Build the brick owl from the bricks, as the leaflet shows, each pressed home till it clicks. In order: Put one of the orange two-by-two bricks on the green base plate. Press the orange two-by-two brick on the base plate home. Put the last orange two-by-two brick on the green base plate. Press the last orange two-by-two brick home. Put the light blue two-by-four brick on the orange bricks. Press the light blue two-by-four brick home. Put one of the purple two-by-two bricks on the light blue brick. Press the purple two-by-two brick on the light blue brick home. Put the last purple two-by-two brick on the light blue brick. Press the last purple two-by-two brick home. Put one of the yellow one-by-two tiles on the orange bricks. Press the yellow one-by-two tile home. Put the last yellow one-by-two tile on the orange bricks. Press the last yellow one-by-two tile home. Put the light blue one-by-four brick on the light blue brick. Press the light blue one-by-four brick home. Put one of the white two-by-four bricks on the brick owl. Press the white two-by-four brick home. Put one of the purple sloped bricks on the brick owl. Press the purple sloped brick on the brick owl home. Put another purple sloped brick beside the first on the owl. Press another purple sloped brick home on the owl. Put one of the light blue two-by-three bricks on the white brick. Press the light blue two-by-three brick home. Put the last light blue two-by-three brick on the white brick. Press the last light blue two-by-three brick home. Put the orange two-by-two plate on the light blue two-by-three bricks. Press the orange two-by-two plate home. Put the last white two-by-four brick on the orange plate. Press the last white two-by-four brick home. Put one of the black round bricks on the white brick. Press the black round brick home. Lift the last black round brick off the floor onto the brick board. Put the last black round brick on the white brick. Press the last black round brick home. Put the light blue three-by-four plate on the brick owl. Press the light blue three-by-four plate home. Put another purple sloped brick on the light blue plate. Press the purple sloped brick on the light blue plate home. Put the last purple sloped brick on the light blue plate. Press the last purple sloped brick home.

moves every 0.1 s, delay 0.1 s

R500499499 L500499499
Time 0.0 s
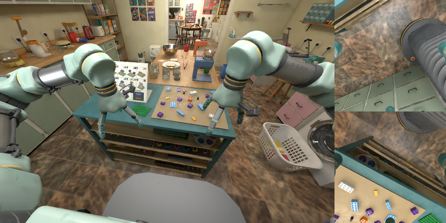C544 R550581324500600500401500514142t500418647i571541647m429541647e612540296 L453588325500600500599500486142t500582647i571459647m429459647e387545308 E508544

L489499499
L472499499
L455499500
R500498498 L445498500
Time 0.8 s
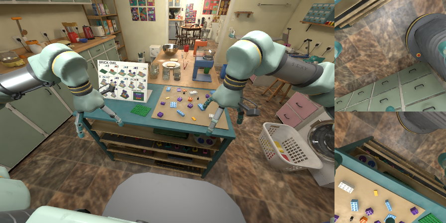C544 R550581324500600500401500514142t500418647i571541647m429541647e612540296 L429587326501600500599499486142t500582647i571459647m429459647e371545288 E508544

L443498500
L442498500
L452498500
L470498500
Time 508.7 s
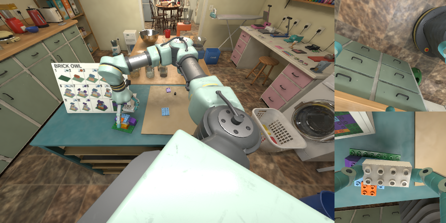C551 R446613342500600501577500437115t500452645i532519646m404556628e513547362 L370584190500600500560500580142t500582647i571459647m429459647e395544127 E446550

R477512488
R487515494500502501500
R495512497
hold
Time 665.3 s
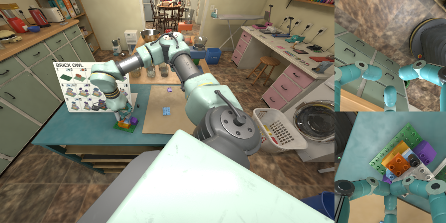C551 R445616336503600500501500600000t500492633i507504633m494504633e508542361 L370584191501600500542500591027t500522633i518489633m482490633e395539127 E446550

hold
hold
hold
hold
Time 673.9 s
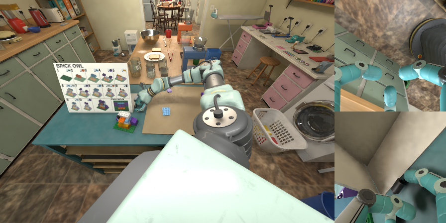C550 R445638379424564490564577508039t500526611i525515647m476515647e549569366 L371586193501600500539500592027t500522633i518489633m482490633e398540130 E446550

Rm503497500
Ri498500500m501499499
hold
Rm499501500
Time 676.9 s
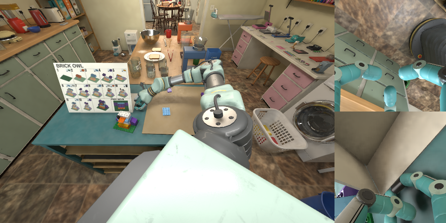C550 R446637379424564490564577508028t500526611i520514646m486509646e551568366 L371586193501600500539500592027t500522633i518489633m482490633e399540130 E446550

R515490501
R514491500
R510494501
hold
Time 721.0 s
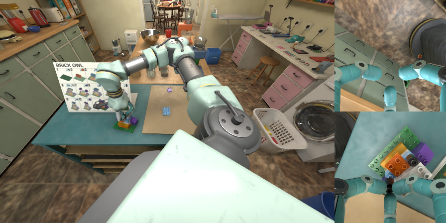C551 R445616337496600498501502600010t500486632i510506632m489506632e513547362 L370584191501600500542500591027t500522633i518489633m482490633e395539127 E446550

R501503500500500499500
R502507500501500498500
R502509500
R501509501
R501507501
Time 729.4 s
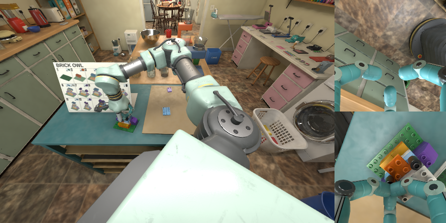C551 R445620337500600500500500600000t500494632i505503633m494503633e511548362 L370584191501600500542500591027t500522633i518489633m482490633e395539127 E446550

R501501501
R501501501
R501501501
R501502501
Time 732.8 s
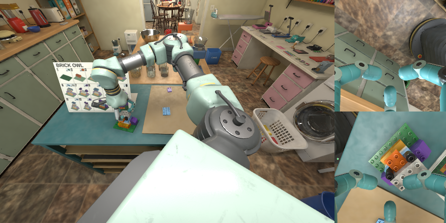C551 R446613338500600500500500600041t500472633i524514633m475514633e512544362 L370584191501600500542500591027t500522633i518489633m482490633e395539127 E446550

R524497509500511500500t500486512i517510514m483510514
R530497512500514500500t500477512i517510510m483510510
R537496515500517500500t500472508i521512505m479512505
R541496518500519500500t500477503i519511502m481511502
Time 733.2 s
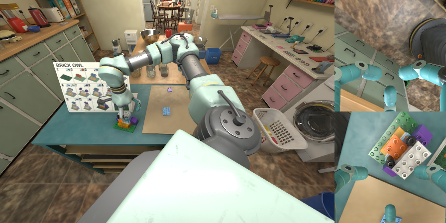C551 R454612341500600500514500599089t500447647i545526646m455526646e520544363 L370584191501600500542500591027t500522633i518489633m482490633e395539127 E446550

R543497519499521500500
R544499519499521500500t500494499
R543504520500522500500
R543508521500521500500
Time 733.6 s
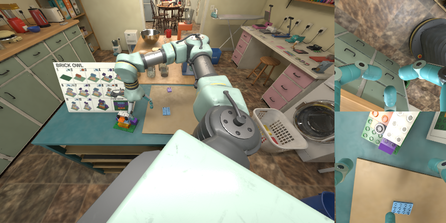C551 R467612347499600500536501593119t500433646i559534647m441534647e535545363 L370584191501600500542500591027t500522633i518489633m482490633e395539127 E446550

R543511521500522499500t500499500
R543513521500521499500
R542513521500521500500
R542513522500521500500
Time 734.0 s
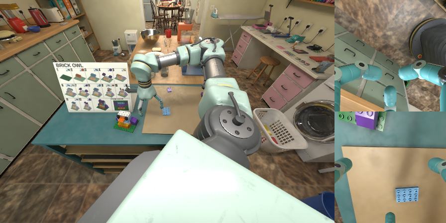C551 R480616354500600500557500582120t500432646i559534647m441534647e550548362 L370584191501600500542500591027t500522633i518489633m482490633e395539127 E446550

R542513521500521500500
R542513521500521500500
R538512519500520500500
R534511517500518500500
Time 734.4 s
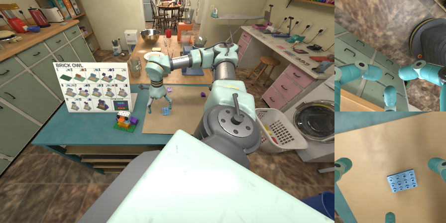C551 R492621360499600499574501567120t500432646i559534647m441534647e562551358 L370584191501600500542500591027t500522633i518489633m482490633e395539127 E446550

R528509514501514500500
R523507512501511499500
R515504507500507499500
R508502504500504500500
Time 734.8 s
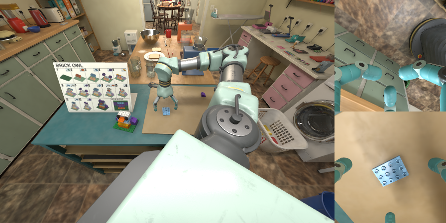C551 R500623364500600500582500557120t500432646i559534647m441534647e569552355 L370584191500600500542500591027t500522633i518489633m482490633e395539127 E446550

hold
R502499500
hold
hold
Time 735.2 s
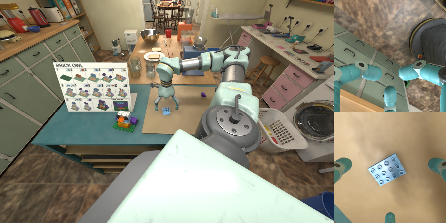C551 R501624365500600500583501555120t500432646i559534647m441534647e570552354 L370584191501600500542500591027t500522633i518489633m482490633e395539127 E446550

hold
hold
R500498499
R499498499
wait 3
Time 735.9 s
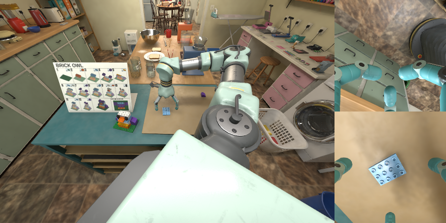C551 R501624365499600500583500556120t500432646i559534647m441534647e569552355 L370584191500600500542500591027t500522633i518489633m482490633e395539127 E446550

R501499499
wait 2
Ri501500500
Rt500496501i504502500m496502500
Rt500492501i508505500m492505500
Rt500492501i510506500m490506500
Rt500492500i508505500m492505500
Rt500494499
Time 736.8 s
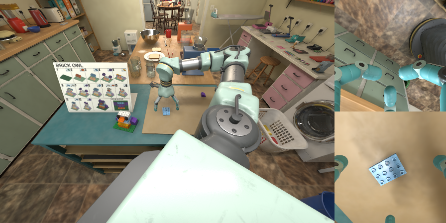C551 R501624365500600500583500556141t500423648i569540647m431540647e570552355 L370584191501600500542500591027t500522633i518489633m482490633e395539127 E446550

hold
hold
hold
R500502498t500510500i492495500m508495500
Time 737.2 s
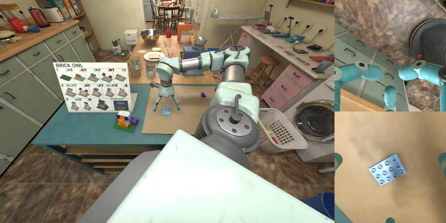C551 R501624365500600500583500556142t500418646i571541647m429541647e570552355 L370584191501600500542500591027t500522633i518489633m482490633e395539127 E446550

R499505497t500513500i489494499m511494499
R499510497t500511500i492495499m508495499
R500512498t500507500i492495499m508495499
R500514499t500505500i490494500m510494500
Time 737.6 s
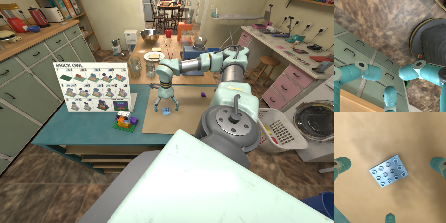C551 R500626364500600500583500556120t500433647i559534647m441534647e569552355 L370584191501600500542500591027t500522633i518489633m482490633e395539127 E446550

R500513499t500505500i490494500m510494500
R500513499t500506500i490494500m510494500
R501512499t500507500i490494500m510494500
R501511499t500507500i490494500m510494500
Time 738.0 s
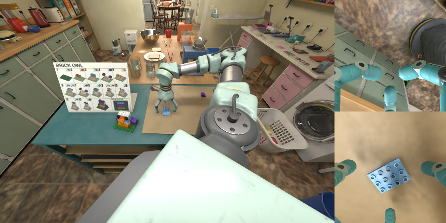C551 R500631364500600500583500555095t500440647i546527647m454527647e568553355 L370584191501600500542500591027t500522633i518489633m482490633e395539127 E446550

R501509499t500508500i496498500m504498500
R500507499t500508500i496498500m504498500
R500505499t500509500i496498500m504498500
Rt500508500
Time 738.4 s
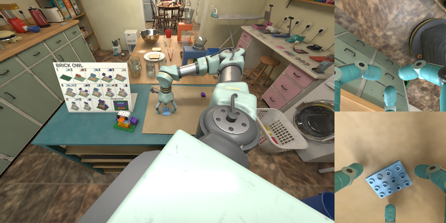C551 R500634364500600500583500556079t500451647i540523647m460523647e567554356 L370584191500600500542500591027t500522633i518489633m482490633e395539127 E446550

R501501500t500504500i491495499m509495499
Rt500503500i499500500m501499500
Ri501501500
hold
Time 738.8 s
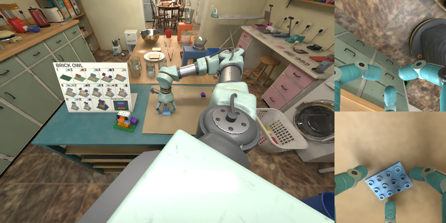C551 R500634364500600500583500556070t500456647i536521647m464521647e567554356 L370584191501600500542500591027t500522633i518489633m482490633e395539127 E446550

Rm498501500
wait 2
R501500499t500503500i497498500m504498500
R501501499t500510498i489493498m512493498
R502502499t500504499i496497499m504498499
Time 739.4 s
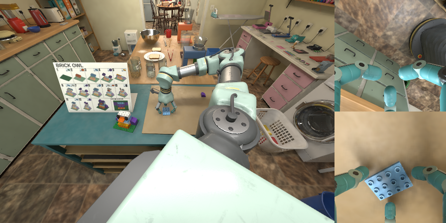C551 R500635364499600500583501555063t500460646i534520646m466519646e567554356 L370584191501600500542500591027t500522633i518489633m482490633e395539127 E446550

Rt500499500i502501500m498501500
R501501499m495503501
Ri503502501
hold
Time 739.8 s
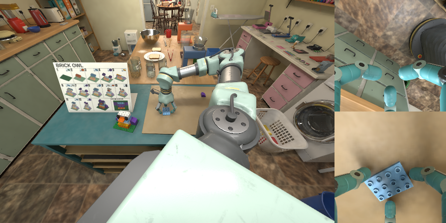C551 R500635364499600500583501556065t500459646i535520646m465520646e567554356 L370584191501600500542500591027t500522633i518489633m482490633e395539127 E446550

hold
R501499500
R501500500
hold
R501501500
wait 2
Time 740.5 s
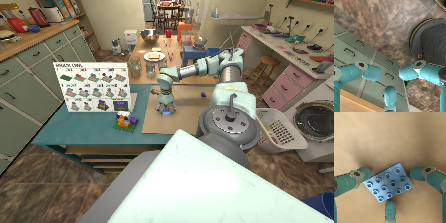C551 R500636364500600500583500556066t500459646i536521647m465520646e567554356 L370584191500600500542500591027t500522633i518489633m482490633e395539127 E446550

R501499499500499500500
hold
hold
hold
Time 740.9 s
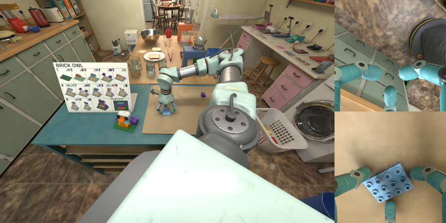C551 R500636364500600500583500556066t500459646i536521647m465520646e567554356 L370584191501600500542500591027t500522633i518489633m482490633e395539127 E446550

R501500500
hold
hold
R500500499
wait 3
R501499499t500505500i496497500m504497500
hold
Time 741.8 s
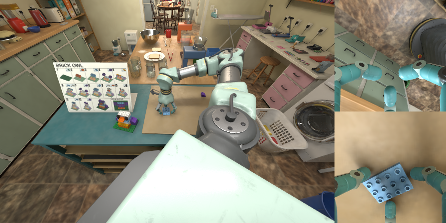C551 R500636364500600500583500556066t500460646i535521647m465521646e567554356 L370584192500600500542500591027t500522633i518489633m482490633e395539127 E446550

R501498499t500505500i496497500
Rt500501500
Rt500505499i493496499m507496499
Rt500506499i493496498m508496498
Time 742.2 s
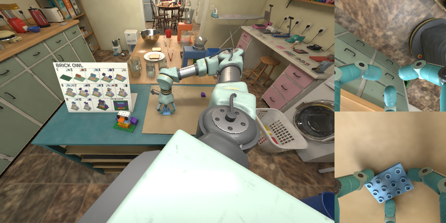C551 R500636364500600500583500556056t500465646i531518647m469518646e567554356 L370584191501600500542500591027t500522633i518489633m482490633e395539127 E446550

Rt500506499i493496498m507496498
Ri496498499m504497499
Rt500502500i498499500m501498500
Rt500501500m501499500
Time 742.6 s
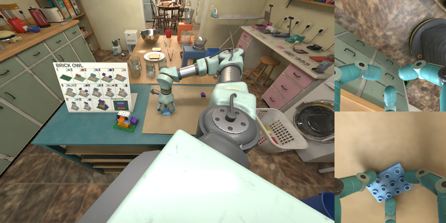C551 R500636364500600500583501556049t500468646i528516646m472517646e567554356 L370584192501600500542500591027t500522633i518489633m482490633e395539127 E446550

Ri499500500m500499500
Rt500500501i500500501
Rm499500500
Rt500499500i501500500m499500501
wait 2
R501499500
R501498500i500501500
R501497500
R501496499
R501495499t500498500i501500500m499500500
R500494499
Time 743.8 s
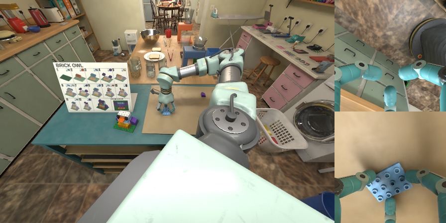C551 R500635364500600500583500556050t500467646i528517646m471517647e567554356 L370584192501600500542500591027t500522633i518489633m482490633e395539127 E446550

Ri502500500m498501500
Rt500499500m499501500
R501498499
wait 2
Rt500494500i505503500m495503500
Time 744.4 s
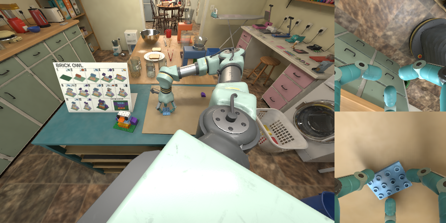C551 R500634364500600500583500556053t500465646i530517646m470517647e567554355 L370584191500600500542500591027t500522633i518489633m482490633e395539127 E446550

hold
hold
hold
hold
hold
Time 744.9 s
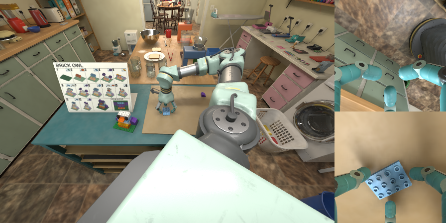C551 R500634364500600500583500556065t500460646i535520646m465520647e567554355 L370584191501600500542500591027t500522633i518489633m482490633e395539127 E446550

hold
R501501499500501500500
R501502499
R501503499
R500503499
R500503499
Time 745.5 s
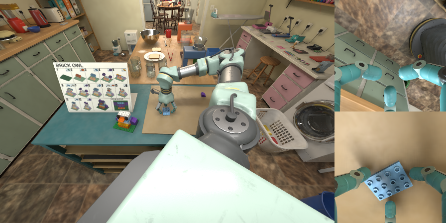C551 R500635364500600500583500556065t500460646i535520646m465520647e567554356 L370584191501600500542500591027t500522633i518489633m482490633e395539127 E446550

hold
hold
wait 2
Rt500508500i493496500m507496500
Rt500502500i498499500m503498499
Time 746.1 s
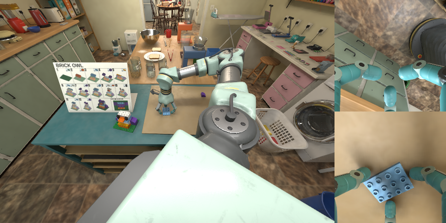C551 R500636364500600500583500555064t500460646i535520646m465520647e567554356 L370584191501600500542500591027t500522633i518489633m482490633e395539127 E446550

Rt500505499i493496499m507496498
Rt500505500i496498500m504497500
Rt500504501m503498501
Rt500499501i500500501m499500501
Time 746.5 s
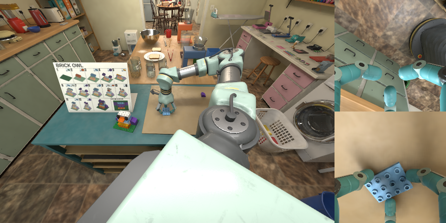C551 R500636364500600500583500556050t500467646i529516646m472516646e567554356 L370584191501600500542500591027t500522633i518489633m482490633e395539127 E446550

Rt500501499i497498499m503498499
Rt500505498i493496498m506496498
Ri494497498
Rt500505499i494497499m506496498
Ri494497499
hold
Rt500504499m506496498
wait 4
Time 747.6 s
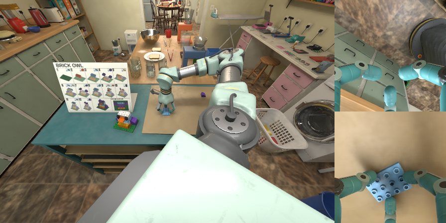C551 R500636364500600500583500556044t500469646i525515646m474515646e567554356 L370584192501600500542500591027t500522633i518489633m482490633e395539128 E446550

hold
R499500497500502500500
R497500494500504500500
R493500489500508500500
R490500485499511500500
R486500480499515500500
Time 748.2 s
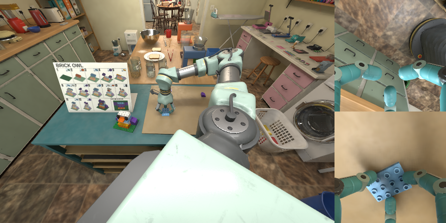C551 R498635362500600500587500550044t500469646i525515646m474515646e565555356 L370584192500600500542500591027t500522633i518489633m482490633e395539127 E446550

R484500477499517500500e482500507
R488500481500514500500 Le499502501
R493500488
hold
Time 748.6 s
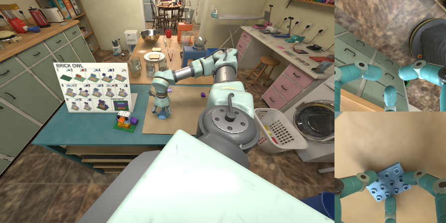C551 R494636356500600500593500536043t500469646i524515646m475516646e562555358 L369584191500600500542500591027t500522633i518489633m482490633e395539127 E446550

hold
hold
hold
R498500495499503500500
R494499491499506500500e490499503
